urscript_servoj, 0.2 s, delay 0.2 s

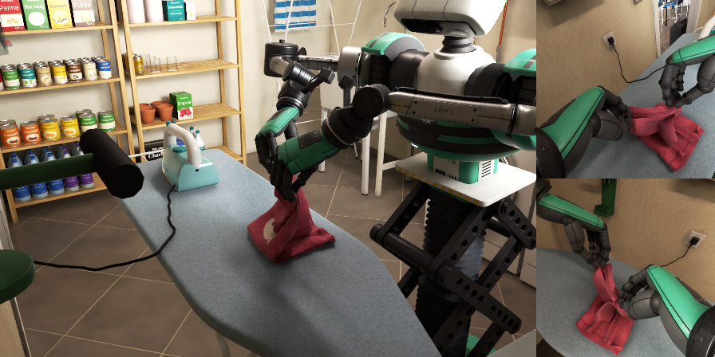R joints 103 55 -90 126 62 -55 83, 479 -29 1023, 2 44 -90, 99 12 8, 0, tips 16 43 122, 22 57 125, 5 55 124, -12 51 122, -28 53 109. L joints 108 53 -94 109 90 -49 38, 524 66 1034, -8 -31 -95, -90 44 -6, 0, tips 16 -45 122, 21 -58 125, 4 -54 124, -12 -52 121, -28 -54 109. Torso joints 238. Base. Camera 963 750 1388, -45 -80 -38, -87 50 -2
servoj([1.7948, 0.9528, -1.5768, 2.1969, 1.0782, -0.9518, 1.4429]) # right
rq_move(255) # right
set_thumb([0.016, 0.043, 0.122]) # right
set_index([0.022, 0.057, 0.125]) # right
set_middle([0.005, 0.055, 0.124]) # right
set_ring([-0.012, 0.051, 0.122]) # right
set_little([-0.028, 0.053, 0.109]) # right
servoj([1.8858, 0.9305, -1.6343, 1.8992, 1.5660, -0.8559, 0.6585]) # left
rq_move(255) # left
set_thumb([0.016, -0.045, 0.122]) # left
set_index([0.021, -0.058, 0.125]) # left
set_middle([0.004, -0.054, 0.124]) # left
set_ring([-0.012, -0.052, 0.121]) # left
set_little([-0.028, -0.054, 0.109]) # left
set_torso([0.238])
set_base([0.000, 0.000, 0.0000])

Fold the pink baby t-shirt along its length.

servoj([1.7718, 0.9909, -1.5921, 2.1995, 1.0917, -0.9082, 1.3592]) # right
set_thumb([0.017, 0.057, 0.116]) # right
set_index([0.021, 0.045, 0.121]) # right
set_middle([0.005, 0.051, 0.123]) # right
servoj([1.8718, 0.9494, -1.6492, 1.9571, 1.5072, -0.8360, 0.7342]) # left
set_thumb([0.017, -0.057, 0.117]) # left
set_index([0.020, -0.048, 0.121]) # left
set_middle([0.004, -0.053, 0.123]) # left
set_ring([-0.012, -0.052, 0.122]) # left
